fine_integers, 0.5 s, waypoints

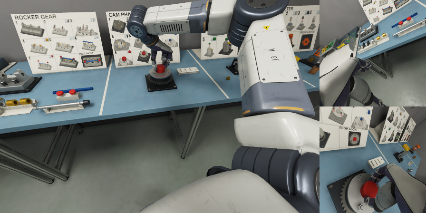R 599 -327 94, -1 0 -100, 17 -99 0, 38, tips 15 20 124, 24 72 125, 5 72 125, -10 43 56, -22 42 51. L 400 400 164, 0 0 -100, -100 0 0, 96, tips 15 12 123, 21 -106 124, 4 -106 125, -13 -107 122, -28 -104 102. Base. Head -31 46. Camera 120 -41 385, 60 -35 -72, -51 -86 0
59870,-32699,9351,-31262,-2701,214,3752,1535,1956,12418,2367,7241,12534,547,7175,12517,-987,4293,5613,-2176,4175,5059,39957,40006,16429,22217,-22196,-5,9600,1508,1199,12309,2108,-10566,12423,401,-10620,12530,-1251,-10689,12155,-2813,-10438,10221,0,0,0,-5325,8011

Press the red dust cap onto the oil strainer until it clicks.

59830,-32684,8335,-31263,-2694,199,2272,1904,5878,11005,2090,5024,11917,540,5224,11720,-996,4334,5610,-2140,4176,5053,39961,39981,16443,22217,-22197,-3,9600,1508,1199,12309,2108,-10565,12424,401,-10620,12530,-1251,-10689,12155,-2812,-10438,10221,-2,-1,0,-5321,8011
